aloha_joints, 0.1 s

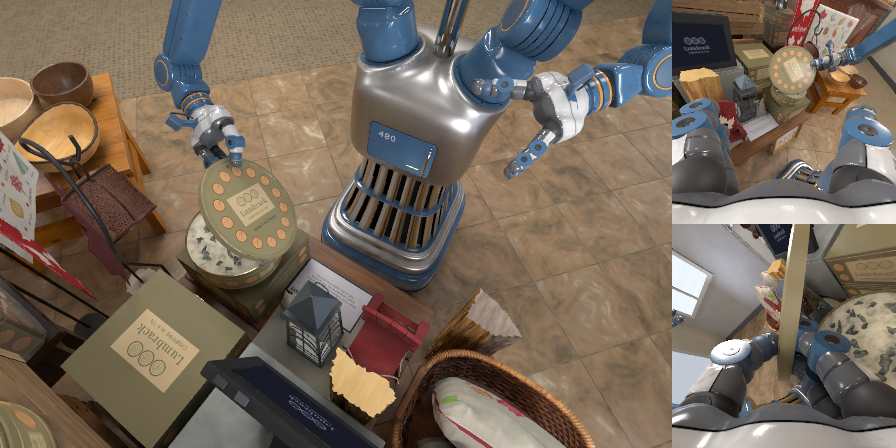R joints 10 47 -31 97 81 80 -7, 532 -234 356, 43 84 -32, 43 -50 -75, 0, tips 0 -13 115, 15 7 117, -15 7 117. L joints 17 -6 -17 144 72 56 -35, 352 192 507, 61 -72 -33, -64 -70 32, 115, tips 0 72 116, 15 -71 117, -15 -71 117. Torso joints 30. Camera 863 170 915, -47 -24 -85, -48 87 2
[0.304, -0.111, -0.305, 2.514, 1.258, 0.983, -0.605, 1.00, 0.000, 0.072, 0.116, 0.015, -0.071, 0.117, -0.015, -0.071, 0.117, 0.175, 0.825, -0.548, 1.685, 1.415, 1.396, -0.127, 0.00, 0.000, -0.013, 0.115, 0.015, 0.007, 0.117, -0.015, 0.007, 0.117, 0.030]

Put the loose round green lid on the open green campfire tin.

[0.304, -0.112, -0.305, 2.514, 1.258, 0.983, -0.604, 1.00, 0.000, 0.072, 0.116, 0.015, -0.071, 0.117, -0.015, -0.071, 0.117, 0.240, 0.858, -0.519, 1.740, 1.503, 1.440, -0.128, 0.00, 0.000, 0.004, 0.102, 0.015, -0.003, 0.111, -0.016, -0.002, 0.112, 0.030]
